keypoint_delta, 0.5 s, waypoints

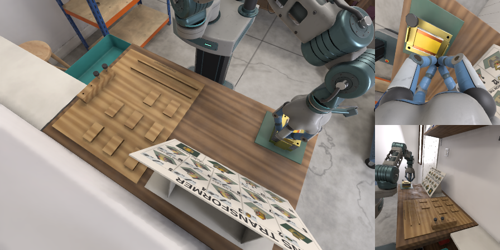R 311 516 221, 0 100 -1, -76 0 -65, 13, tips 0 -16 158, 15 0 158, 0 16 158, -16 0 158. Base. Camera 617, 1 91 42, 100 -1 0

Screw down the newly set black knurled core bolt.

R500500499501500468499500536t500501500i501500501m500497499r502500500 B500500500
